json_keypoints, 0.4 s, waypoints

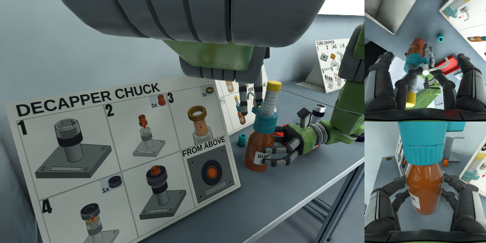R 246 -186 64, 45 87 -20, 89 -46 -1, 61, tips 19 -39 147, 18 38 146, -18 38 146, -18 -39 146. L 301 -182 192, -17 -14 -97, 65 -76 0, 126, tips 18 74 146, 18 -74 147, -18 -12 149, -18 14 149. Base. Camera -30 292 402, 71 -52 -46, -58 -81 3
{"right": {"points": [191.4, -290.4, 88.4, 209.8, -167.4, 64.4, 281.7, -205.0, 63.9], "thumb": [18.7, -39.0, 146.5], "index": [18.4, 38.1, 146.4], "middle": [-18.4, 38.2, 146.4], "ring": [-18.4, -38.9, 145.5]}, "left": {"points": [322.0, -164.6, 308.5, 348.9, -237.4, 191.4, 254.1, -126.2, 191.7], "thumb": [18.4, 74.0, 146.5], "index": [18.4, -74.1, 146.9], "middle": [-18.4, -11.7, 148.6], "ring": [-18.4, 13.9, 149.5]}, "base": [0.0, 0.0, 0.000]}

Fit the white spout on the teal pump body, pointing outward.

{"right": {"points": [191.2, -290.3, 88.6, 216.3, -170.8, 64.6, 274.8, -201.4, 64.2], "thumb": [17.7, -14.0, 140.5], "index": [19.4, 0.0, 134.4], "middle": [-17.4, 0.2, 134.4], "ring": [-17.4, -0.9, 134.5]}, "left": {"points": [322.3, -164.2, 306.4, 349.4, -236.9, 189.3, 254.5, -125.9, 189.5], "thumb": [18.4, 73.8, 146.5], "middle": [-18.4, 1.0, 144.0], "ring": [-18.4, 1.1, 144.9]}}
